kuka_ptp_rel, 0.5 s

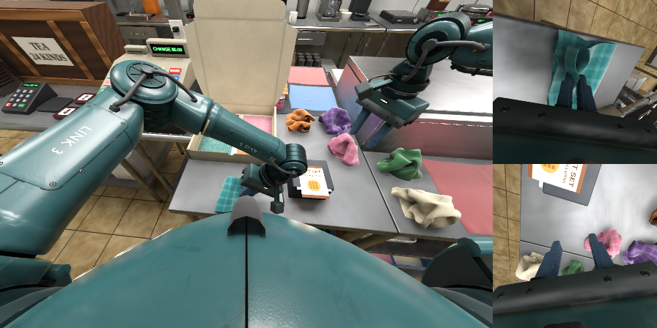R joints 126 61 -124 109 -74 84 -73, 426 -306 203, 0 0 -100, 91 42 0, 44. L joints 92 -9 -118 90 -86 93 -88, 348 6 33, 5 52 -85, 8 85 52, 8. Torso joints 436. Base. Head 0 52. Camera 104 0 497, 62 0 -79, 0 -100 0

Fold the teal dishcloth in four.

L: PTP_REL {A1 -0.05, A2 -0.06, A3 -0.02, A4 -0.05, A5 -0.04, A6 0.00, A7 0.00}
L: GRIP(23.2)
